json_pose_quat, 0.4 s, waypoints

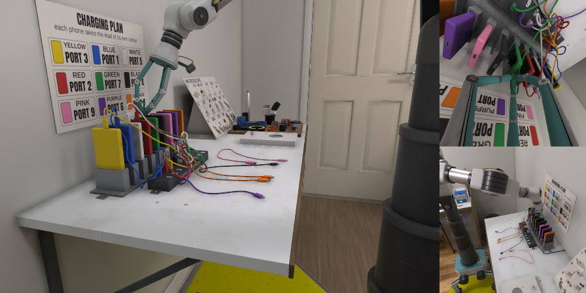R 681 -171 181, 31 29 -90, -14 95 26, 0, tips 0 -8 194, 3 4 200, -3 3 200. Base. Camera 214 562 286, 30 -92 -25, -95 -30 -2
{"arm": {"position": [0.681, -0.171, 0.181], "rotation": [0.168, -0.047, 0.974, 0.143], "gripper": 0.000, "thumb": [0.000, -0.008, 0.194], "index": [0.003, 0.004, 0.200], "middle": [-0.003, 0.003, 0.200]}, "base": [0.000, 0.000, 0.000]}

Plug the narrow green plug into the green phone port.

{"arm": {"position": [0.680, -0.172, 0.179], "rotation": [0.163, -0.076, 0.973, 0.147], "gripper": 0.072, "thumb": [0.000, 0.023, 0.181], "index": [-0.044, -0.026, 0.165], "middle": [0.046, -0.027, 0.164]}}
